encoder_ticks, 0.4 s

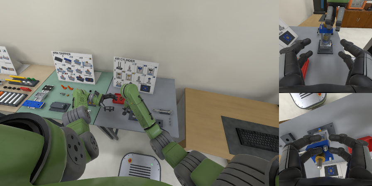R joints -42 14 21 81 112 157 83, 419 111 148, 0 0 -100, 31 95 0, 15, tips 18 -16 130, 18 15 130, -18 16 130, -18 -16 131. L joints 39 17 44 9 134 -165 41, 461 259 160, 0 -97 -26, -100 0 0, 72, tips 18 44 147, 18 -44 147, -18 -43 147, -18 44 146. Torso joints 813. Base. Camera 106 13 830, 58 8 -81, 14 -99 0
1565,2204,2289,2972,3326,3830,2989,15,18,-16,130,18,15,130,-18,16,130,-18,-16,131,2487,2236,2551,2146,3572,175,2513,72,18,44,147,18,-44,147,-18,-43,147,-18,44,146,813,0,0,2048

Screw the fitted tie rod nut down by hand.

1566,2199,2297,2969,3325,3830,2955,14,18,-14,130,18,14,130,-18,14,130,-18,-15,130,2487,2235,2552,2146,3572,175,2513,72,18,44,147,18,-44,147,-18,-44,147,-18,44,147,813,0,0,2048
